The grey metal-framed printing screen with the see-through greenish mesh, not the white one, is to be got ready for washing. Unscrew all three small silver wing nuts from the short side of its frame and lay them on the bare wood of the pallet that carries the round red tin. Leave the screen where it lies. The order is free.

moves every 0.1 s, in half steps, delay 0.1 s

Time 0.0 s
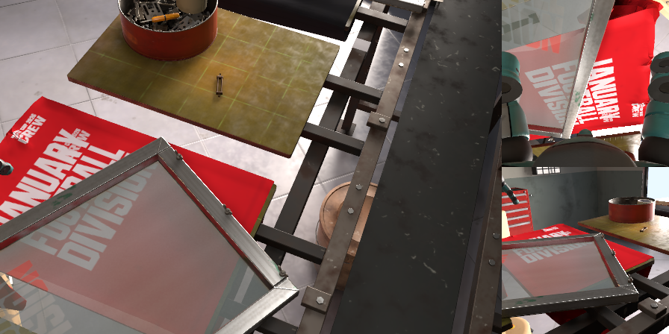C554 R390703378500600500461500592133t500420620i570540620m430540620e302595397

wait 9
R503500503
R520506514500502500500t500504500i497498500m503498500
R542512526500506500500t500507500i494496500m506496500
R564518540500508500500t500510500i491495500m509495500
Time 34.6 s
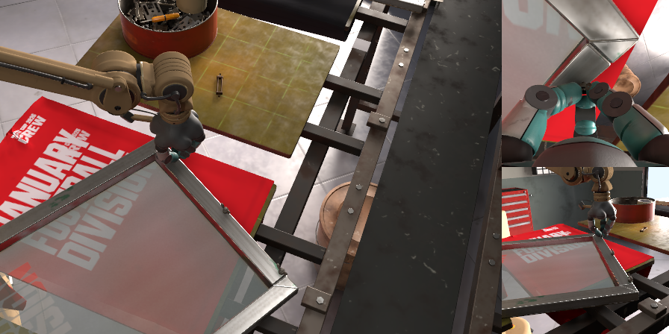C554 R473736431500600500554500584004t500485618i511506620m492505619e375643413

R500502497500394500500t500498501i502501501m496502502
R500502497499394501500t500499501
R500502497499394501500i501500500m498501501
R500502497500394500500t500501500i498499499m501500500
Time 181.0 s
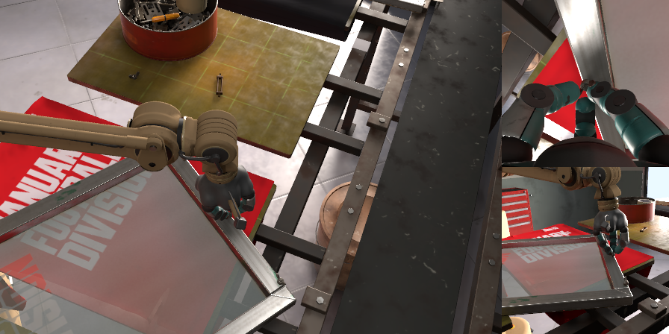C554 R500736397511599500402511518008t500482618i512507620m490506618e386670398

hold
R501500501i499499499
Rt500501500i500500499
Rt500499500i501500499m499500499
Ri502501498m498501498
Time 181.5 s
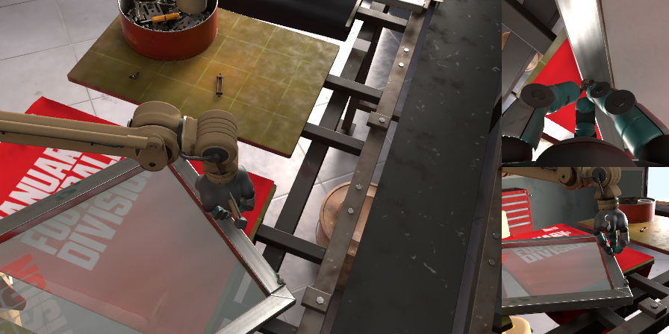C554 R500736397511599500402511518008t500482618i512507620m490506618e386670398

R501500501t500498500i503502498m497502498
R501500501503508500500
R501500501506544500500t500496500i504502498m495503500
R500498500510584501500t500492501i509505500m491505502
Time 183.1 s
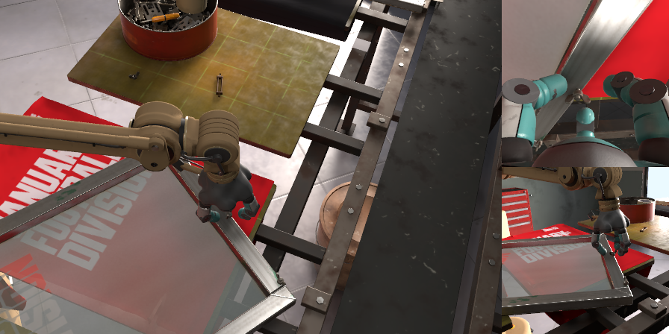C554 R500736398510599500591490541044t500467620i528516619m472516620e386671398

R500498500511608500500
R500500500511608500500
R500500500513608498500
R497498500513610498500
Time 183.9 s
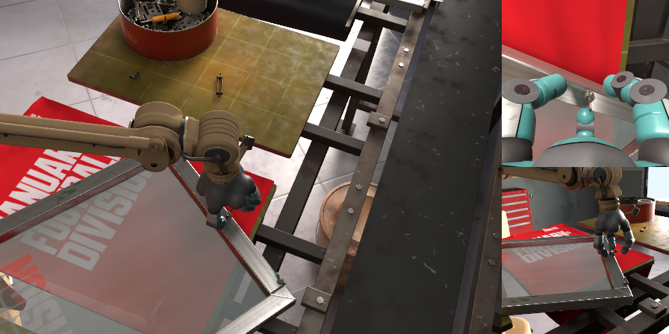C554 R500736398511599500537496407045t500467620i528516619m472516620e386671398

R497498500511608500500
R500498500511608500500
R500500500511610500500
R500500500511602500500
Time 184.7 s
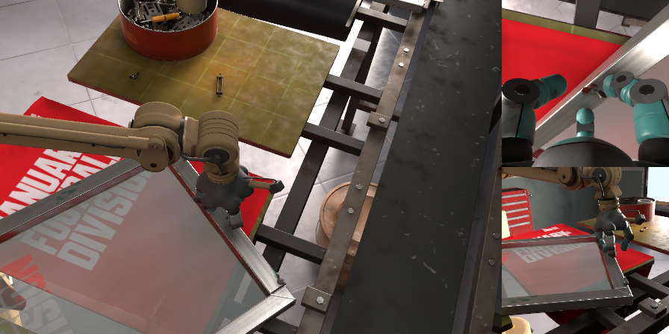C554 R500736398511599500435507424045t500467620i528516619m472516620e386671398

R499500499500506500500t500502500i499500501m502499500
R499500496500512500500t500506500i496498501m505497500
R500500494501514499500t500509500i493496500m508496500
R501500496503514500500t500511500i491495500m510494500
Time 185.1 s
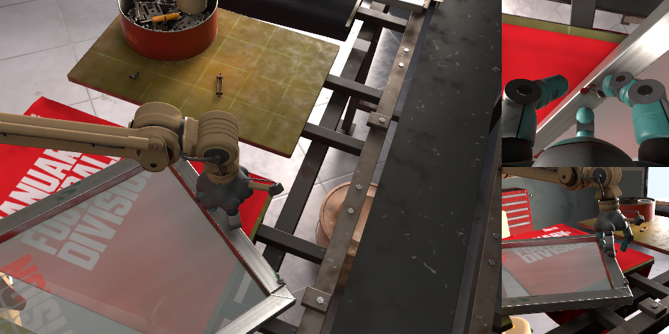C554 R500736397511599500430508429037t500472620i526515620m475515620e386671398

R500500497501514501500t500508500i489494503m511494503
R500500497500514500500t500506500i495497500m506497501
R499500496501514499500t500504500i494496501m506497501
R499500496501514499500t500502498i493496497m506497497
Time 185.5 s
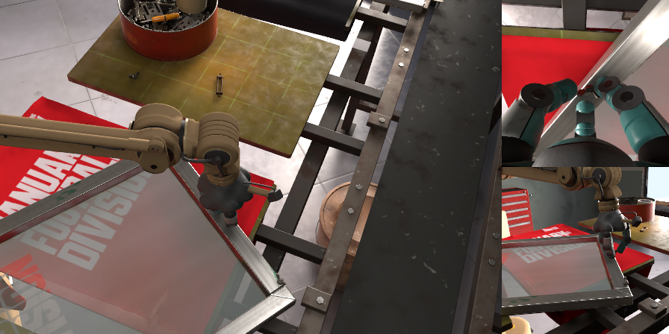C554 R500736396511599500424508436022t500479620i519511623m482510623e386672398

R500500494501514501500t500504497i491495495m507496495
R500502497501512501500t500506495i490494493m509495493
R496500504500494500500t500508495i491495493m508496494
R495498511496468499500t500508495m507496495
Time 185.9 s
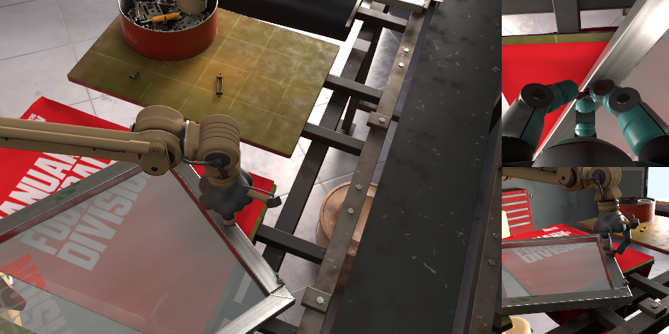C554 R500737396511599500420509440012t500481619i514508620m488507619e386672397

R495498511492434500500
R497498506489406500500
R500498500489390500500m507495494
R500498500489388500500
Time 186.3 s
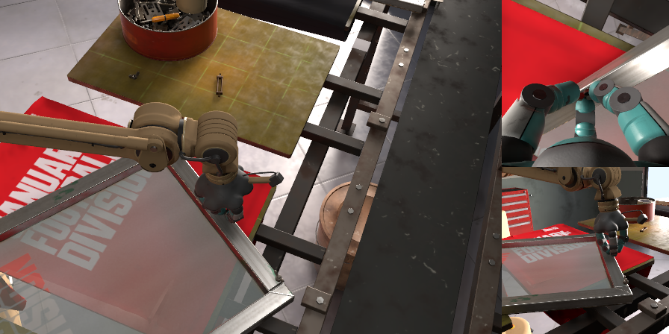C554 R500737397511599499470503405010t500482618i513508619m488507620e386670398

R500500500489388500500
R500500500489388500500t500504498i498498499m506495495
R501502499489388500500t499500500i504502503m501498499
R501502499489388500500m501498499
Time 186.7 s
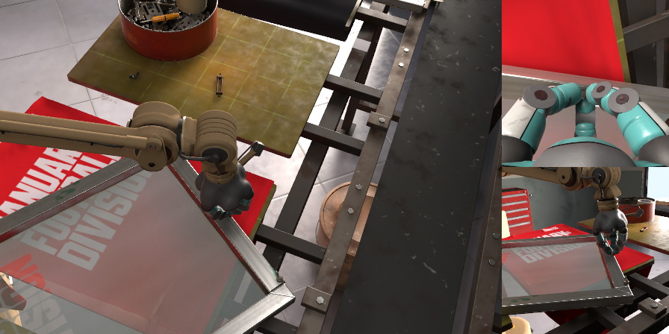C554 R499736397511599500549494413006t500485617i511507618m489506618e386669398

R501502499489388500500m501497499
R501500501489388500500i498499498m501500500
R501500501489388500500i496497497m501499499
R501502501487388502500t500501500i494497496m502499498
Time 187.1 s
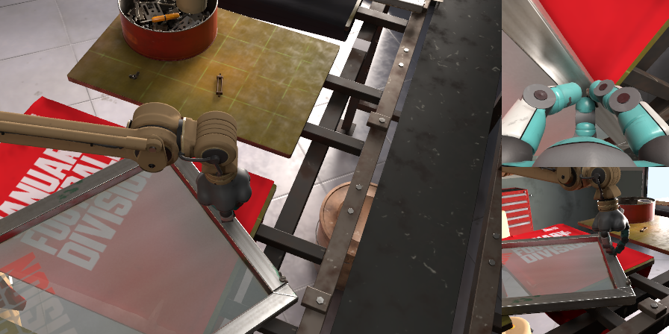C554 R500736397511599500597489478008t500484617i513508619m490506619e386670398

R501502501486388500500t500501499i494497496m503498497
R500500503489388500500t500502499i494497496m504498497
R500500503489388500500t500502499i494496496m505497497
R500500500489388500500t500502499i493496495m506497496
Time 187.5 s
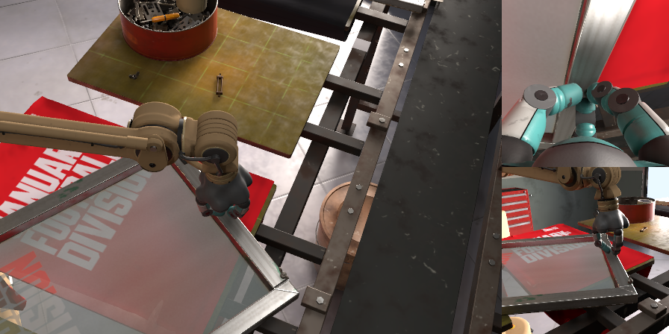C554 R500736397511599500587491548006t500485616i512507619m489506618e386670398

R499500501489388500500
R499502501487388502500
R499502501487388502500i494497496
R499502501489388500500
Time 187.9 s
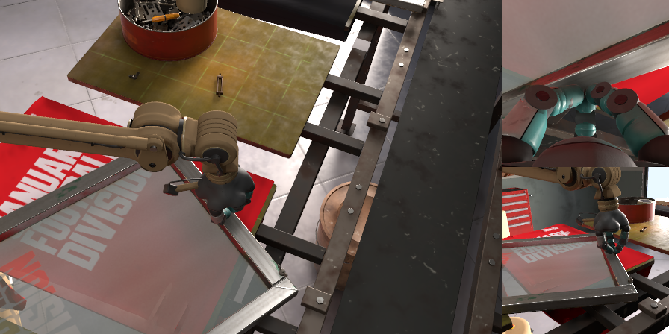C554 R500736397511599500515499599004t500486616i510506618m490506619e386670398

R500502500489388500500
R499502499486388500500
R499502499486388500500
R499504499487388502500
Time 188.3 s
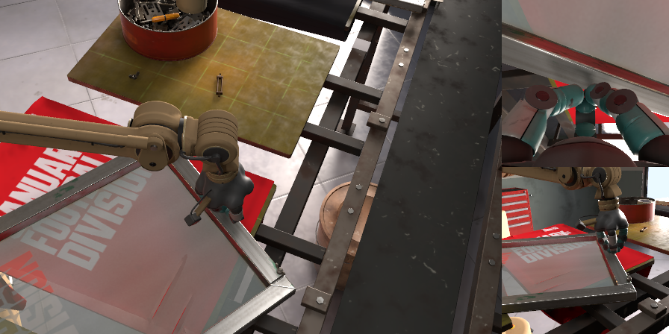C554 R500736398511599500437507578004t500486616i510506618m489506619e386670398

R499504499487388502500
R499504499489394500500
R499504499492434500500
R499504496497476500500
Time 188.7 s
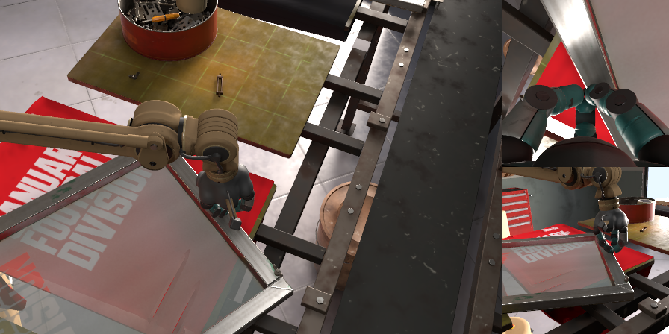C554 R500736398511599500403510522003t500486616i510506618m490506618e386670398

hold
hold
hold
R501506496497500500500t500497501i500500499m501499499
R500506494t500488503i510506501m491505501
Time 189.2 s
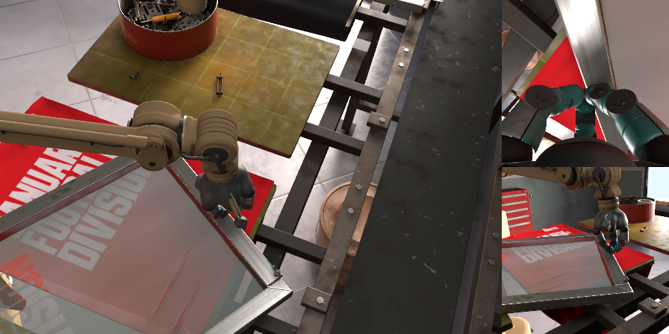C554 R500736398511599500402510517003t500486616i510506618m490506618e386670398

Rt500484503i518510502m484509501
Rt500484503i518511502m481511503
R500504494500510500500m481511502
R500500497504546499500i507504501
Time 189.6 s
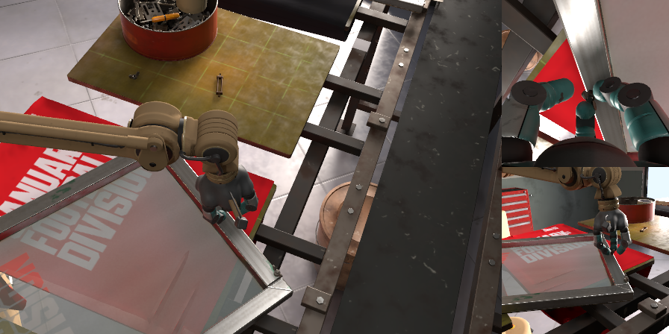C554 R500737397511599500402511518034t500471619i523513619m478513619e386670398

R500498500508586500500m496503500
R500498500511606500500
R500500500511608500500m502499500
R499500499513608498500
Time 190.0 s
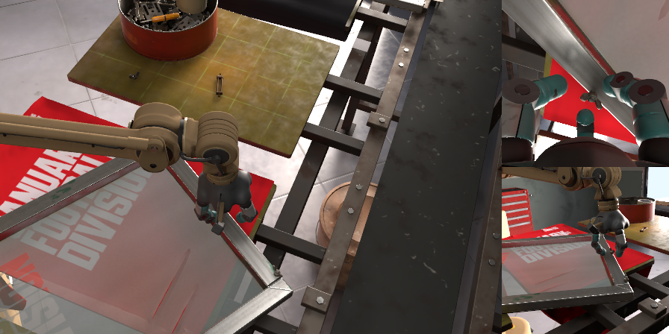C554 R500737397511599499430508571045t500468619i528516620m470517620e386671398

R499498501513608498500
R500498500511610500500
R500500500511610500500
R500500500511608500500
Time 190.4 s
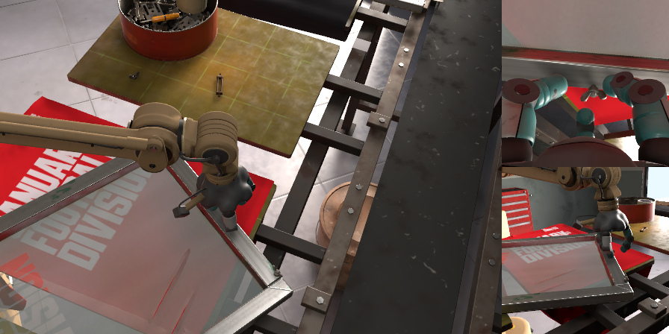C554 R500737397511599499503500600044t500468619i528516620m472516619e386671398

R497498500513608498500
R499498499513610498500
R500498500511610500500
R500500500511610500500
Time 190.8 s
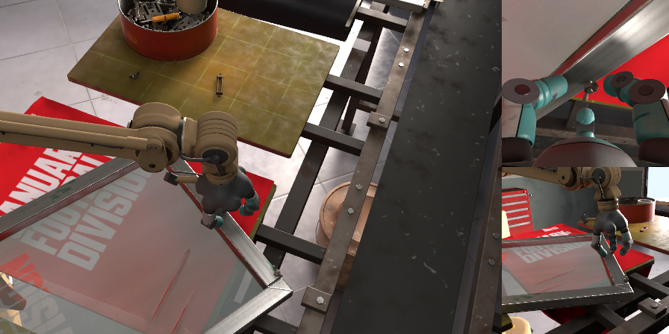C554 R500737397511599499574492567044t500468619i528516620m472516619e386670398

R500500500513608498500
R499498499513608498500
R499498499513608498500
R500500500511608500500
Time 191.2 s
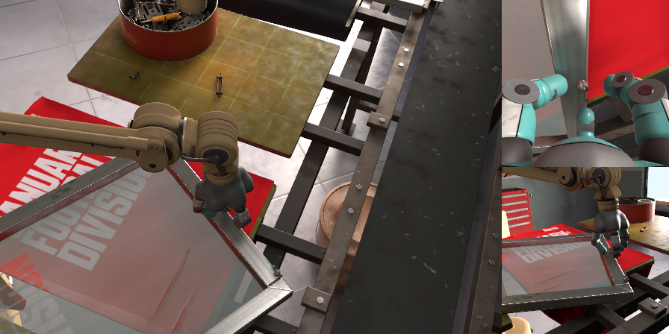C554 R500737397511599499599489493044t500468619i528516620m472516619e386670398

R500500500511608500500
R500498500513610498500
R497498500513610498500
R497498500513610498500
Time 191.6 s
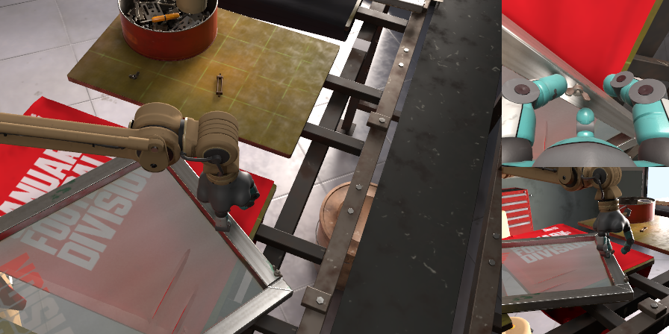C554 R500737397511599499564492423044t500467620i528516620m472516619e386670398

R500500500511608500500
R500500500511608500500
R500500500513608498500
R500498500513608498500
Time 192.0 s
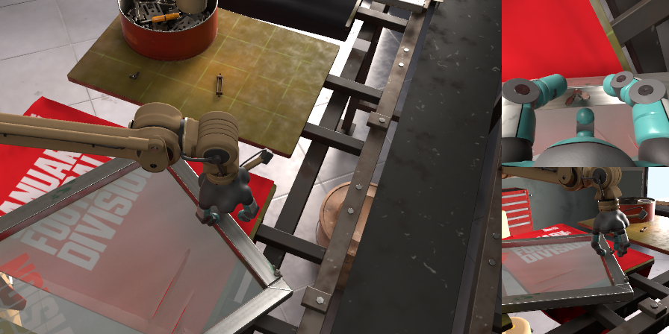C554 R500737397510599499489500401044t500467620i528516620m472516619e386670398

R499498499510602498500
R500500500506564500500
R499498501503524500500
hold
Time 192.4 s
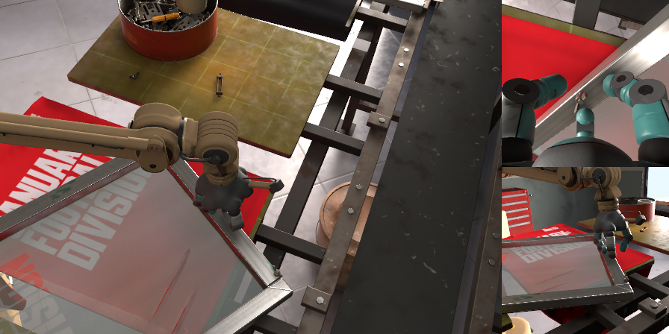C554 R500737397511599499436506423044t500467620i528516620m472516619e386671398

hold
hold
R500500500
Rt500503500i496498500m503499500
R499500501t500507500i493496500m506497500
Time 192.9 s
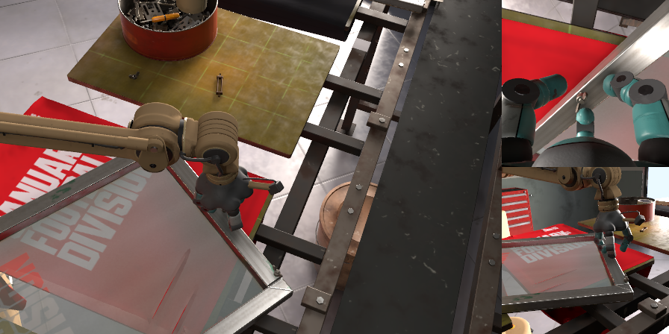C554 R500737397511599499436506424044t500467620i528516620m472516619e386671398

R497500503t500510500i491495500m508495500
R497498503500502500500t500512500i489494502m510494502
R496498501t500505500i494496500m510494503
R496500501t500505500i494496502m506497501
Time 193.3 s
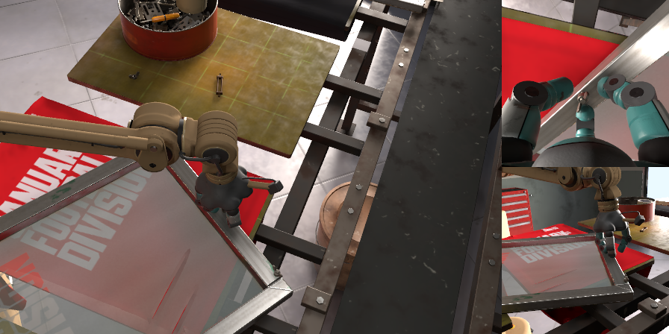C554 R499737397511599499435506424026t500478620i520512622m479512621e386669398

R497500503t500501499i494497499m505497496
Rt500504497i492496495m506496492
R499500504t500506496i489494491m509495490
Rt500506496i489494491m510494491
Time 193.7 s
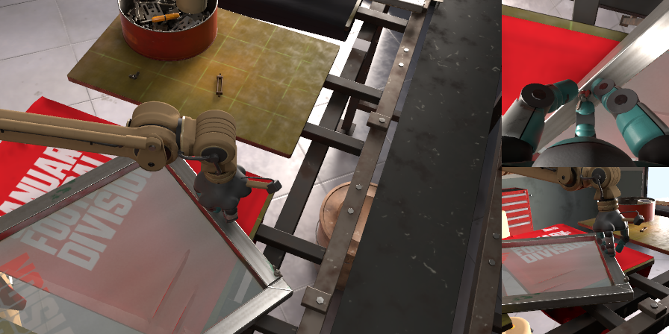C554 R499737398511599499435506424017t500480619i515509622m483510621e385668398

R499498501500492500500i491495493
R506498497499478499500i494497497m505497497
R508500494496452499500i498499499m501499499
R506500497492422500500t500501500i499499500
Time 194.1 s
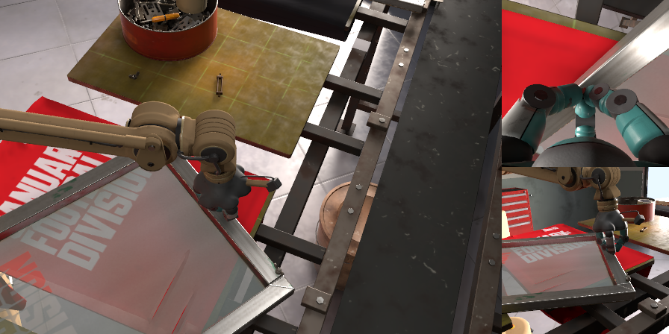C554 R499737398511599500444506417004t500485616i509505617m490506615e386669398

R501500499489402500500i498499499
R500500500489394500500t500502499i496498497m503499498
R499502499489394500500t500501500i497498498m501499500
R499502499487394502500t500498501i501501501m497502502
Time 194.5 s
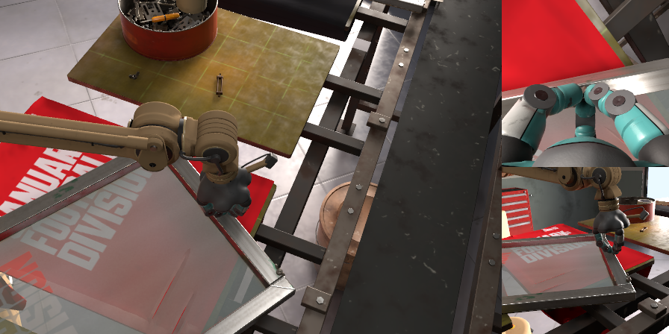C554 R500736398511599500503500400003t500485616i509505617m490506614e386670398

R500502497487394502500i500500501m498501501
R500502497489392500500t500499501
R499504499489394500500i498499499m501499499
R499504499489394500500t500501500i496498498m502499499
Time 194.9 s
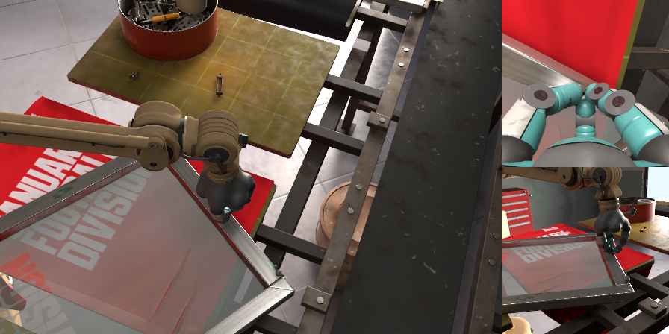C554 R500736398511599500578491439005t500485616i510506619m489507615e386670398

R500504497489394500500i495497496m503498498
R499502496486392500500t500501499i494497496m503498498
R499502496486394500500t500501499m504498498
R499504499489394500500
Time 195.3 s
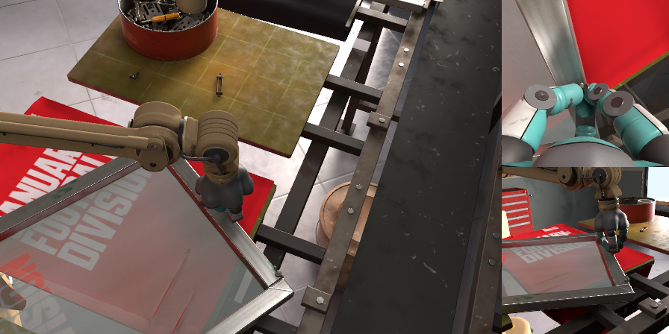C554 R500736397511599500599489502004t500486616i509505619m489506615e386670398

R499502499489394500500
R500502497489392500500
R500502497489392500500t500500501i497498498m500500499
R500502497489394500500t500497502i501500501m497502502
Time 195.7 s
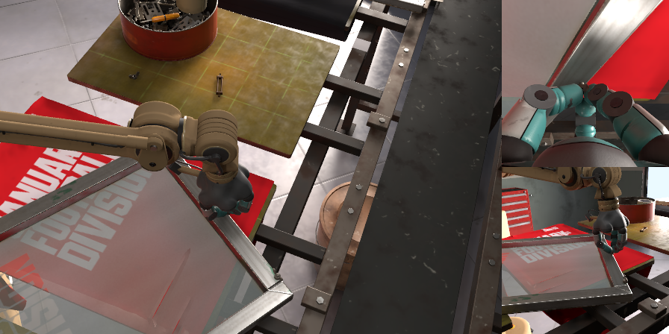C554 R500736398511599500561493579002t500486615i508505618m491505615e386671398

R500502497487394499500
R500504497487394499500
R500504497489394500500
R501502499489394500500t500499501
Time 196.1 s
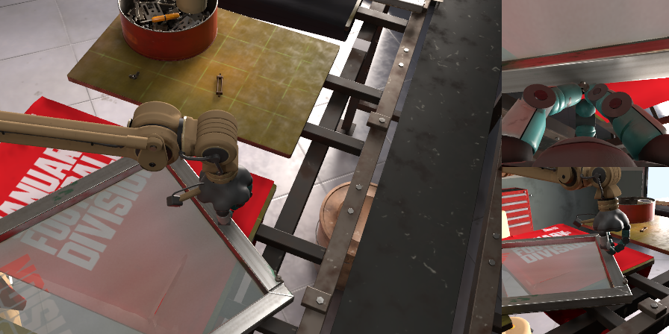C554 R500736397511599500488501599006t500484617i509505619m488507616e386670398

R501502499489394500500
R500502500489392500500
R500502500489394500500t500501500
R501502501487394499500
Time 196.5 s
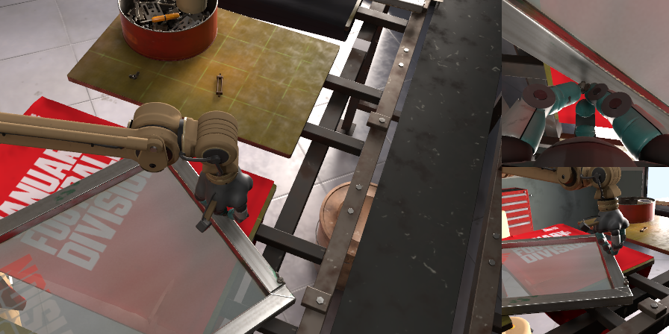C554 R500736397511599500428508569007t500483618i509505619m488507617e386671398

R501502501490416499500
R500502503496458499500m501500501
hold
R501502501500500500500
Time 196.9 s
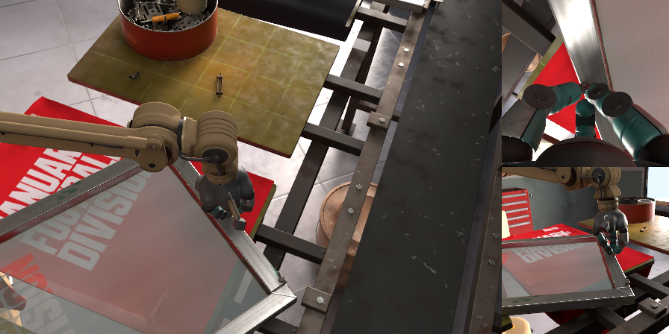C554 R500736397511599500402511518007t500483618i510506620m488507617e386669398

Rm501499500
hold
hold
R501502504t500499500m499500500
Ri501501499m498501499
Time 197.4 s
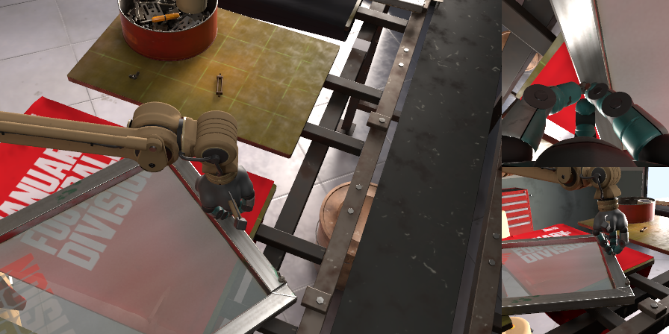C554 R500736397511599500402511518007t500483618i510506620m489507618e386670398

R501502504501500501500t500499500i503502498
Rt500499500i505503499m497502500
R501500501t500498500i504502498
R500498503503524500500t500494500i506503498m494503501
